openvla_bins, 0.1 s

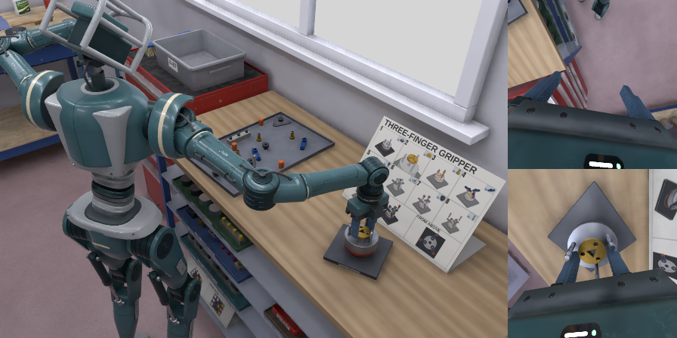R 310 172 1315, 1 80 60, 87 -31 40, 49. L -545 -316 1663, 1 80 60, -100 5 -5, 110. Base. Camera 1023, -1 -80 -60

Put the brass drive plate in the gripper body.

128 129 128 128 128 128 83 128 128 128 128 128 128 255 128 128 128
